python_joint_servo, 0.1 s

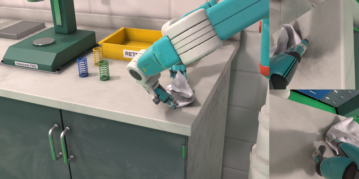R joints 58 23 -82 74 88 -68 -79, 307 -34 849, 9 -14 -99, -52 84 -16, 0, tips 21 55 58, 16 96 63, 3 27 42, -7 24 39, -14 25 36. L joints 70 54 -103 88 109 -46 -110, 312 167 854, 33 2 -94, 52 83 20, 21, tips 37 -69 49, 17 -96 62, 2 -103 65, -11 -97 63, -26 -82 55. Torso joints 430. Camera 6 912 1324, 39 -80 -45, -91 -42 -4
right.servo_j([1.009, 0.409, -1.426, 1.298, 1.537, -1.179, -1.374])
right.gripper.move(0.000)
right.move_thumb(0.021, 0.055, 0.058)
right.move_index(0.016, 0.096, 0.063)
right.move_middle(0.003, 0.027, 0.042)
right.move_ring(-0.007, 0.024, 0.039)
right.move_little(-0.014, 0.025, 0.036)
left.servo_j([1.216, 0.936, -1.802, 1.531, 1.907, -0.799, -1.924])
left.gripper.move(0.021)
left.move_thumb(0.037, -0.069, 0.049)
left.move_index(0.017, -0.096, 0.062)
left.move_middle(0.002, -0.103, 0.065)
left.move_ring(-0.011, -0.097, 0.063)
left.move_little(-0.026, -0.082, 0.055)
torso.move(0.430)

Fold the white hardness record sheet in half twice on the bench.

right.servo_j([1.013, 0.409, -1.433, 1.312, 1.522, -1.179, -1.353])
right.move_thumb(0.020, 0.054, 0.057)
right.move_index(0.017, 0.092, 0.067)
right.move_ring(-0.006, 0.024, 0.039)
right.move_little(-0.014, 0.024, 0.036)
left.servo_j([1.217, 0.930, -1.812, 1.530, 1.883, -0.789, -1.908])
left.gripper.move(0.006)
left.move_index(0.019, -0.093, 0.065)
left.move_middle(0.005, -0.098, 0.071)
left.move_ring(-0.011, -0.097, 0.064)
left.move_little(-0.027, -0.082, 0.056)
